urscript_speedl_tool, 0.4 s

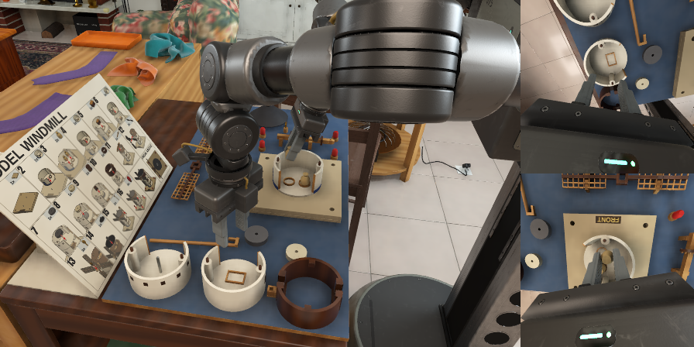R 78 544 794, -34 94 -3, -10 0 100, 21. L -44 499 487, 0 100 0, 63 0 78, 40. Base. Camera 661, 1 61 79, 100 -1 0

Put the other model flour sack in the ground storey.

speedl(in_tool([-0.027, -0.029, 0.089, 0.00, 0.00, 0.00]), a=5) # right
rq_move(255) # right
speedl(in_tool([0.000, 0.000, 0.000, 0.00, 0.00, 0.00]), a=5) # left
rq_move(162) # left
set_base([0.000, 0.000, 0.000])
